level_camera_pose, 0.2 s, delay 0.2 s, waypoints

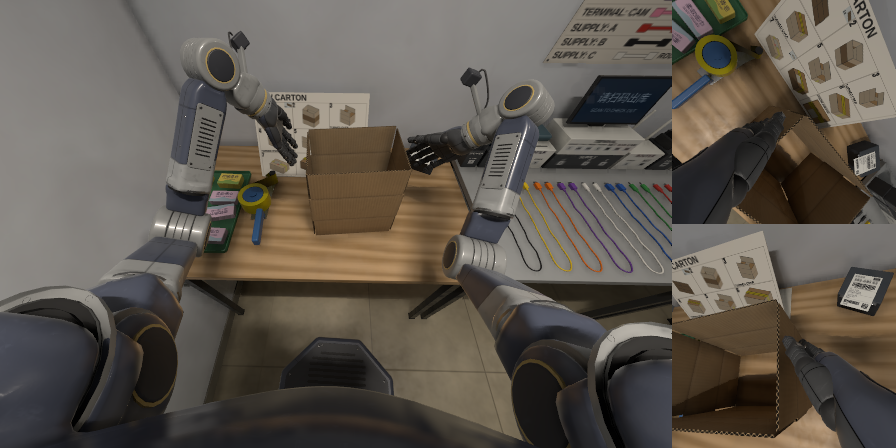R 188 393 442, -76 57 -30, 9 56 82, 31, tips 56 104 75, 27 145 95, 4 154 102, -17 145 97, -40 124 85. L -55 322 487, 91 37 19, 41 -87 -28, 29, tips 56 -104 74, 26 -141 100, 4 -153 102, -18 -145 97, -39 -123 85. Base. Head 3 56. Camera 1435, 0 83 56, 100 0 0
R547598361424557470509556582031t500500500i500500500m500500500r500500500l500500500 L486581372591537519541413472029t500500500i500500500m500500500r500500500l500500500 B500500500 E500500

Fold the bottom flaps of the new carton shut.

R550597359427560468499546589031t500500501m500499500l500501499 L489581373591536520540413472030t500500501i501496495 E503497
